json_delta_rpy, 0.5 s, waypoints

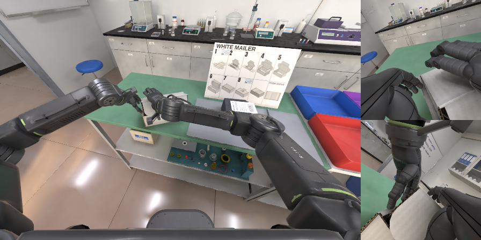R 555 134 894, 41 28 -87, 72 49 50, 81, tips 14 -31 89, 18 110 90, 3 111 91, -11 111 88, -26 105 71. L 565 196 885, 10 -37 -92, -96 -29 1, 61, tips 14 -3 104, 18 -77 105, 4 -76 105, -11 -77 102, -23 -77 91. Base. Head 0 48. Camera 127 1 1272, 67 0 -74, 0 -100 0

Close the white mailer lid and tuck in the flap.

{"right": {"position": {"x": 9.4, "y": 2.9, "z": 11.6}, "rotation": {"roll": -0.6, "pitch": 0.5, "yaw": 0.0}, "thumb": {"thumb_x": -4.6, "thumb_y": 0.9, "thumb_z": 0.7}, "index": {"index_x": -0.1, "index_y": 0.0, "index_z": 0.0}, "middle": {"middle_x": 0.1, "middle_y": 0.1, "middle_z": 0.0}, "ring": {"ring_x": 0.1, "ring_y": 0.1, "ring_z": -0.1}, "little": {"little_x": -0.4, "little_y": 0.7, "little_z": -1.1}}, "left": {"position": {"x": 0.5, "y": -2.4, "z": -12.5}, "rotation": {"roll": 0.4, "pitch": 0.8, "yaw": 0.0}, "grip": 0.75, "thumb": {"thumb_x": -1.6, "thumb_y": -0.4, "thumb_z": 0.2}, "index": {"index_x": -0.6, "index_y": 2.1, "index_z": 0.7}, "middle": {"middle_x": 0.0, "middle_y": 0.4, "middle_z": 0.0}, "ring": {"ring_x": 0.1, "ring_y": 0.3, "ring_z": 0.0}, "little": {"little_x": -0.2, "little_y": -0.9, "little_z": -0.5}}, "base": {"forward": 0.0, "left": 0.1, "turn_left": 0.0}, "head": {"pan": -0.1, "tilt": 0.0}}
